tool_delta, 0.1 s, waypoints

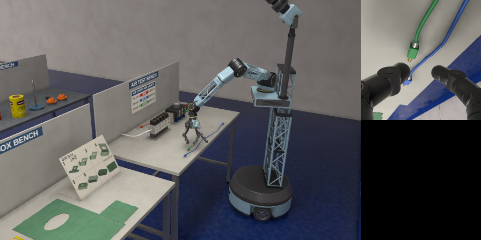R 106 1177 2472, -6 89 -45, 99 0 -13, 28, tips 0 -27 175, 30 124 157, 0 25 178, -30 125 157. Base. Camera 1247, 1 37 93, 100 -2 0

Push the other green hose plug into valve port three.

R501500506501499500501t500499500i500500500m500500500r500500500 B500500500
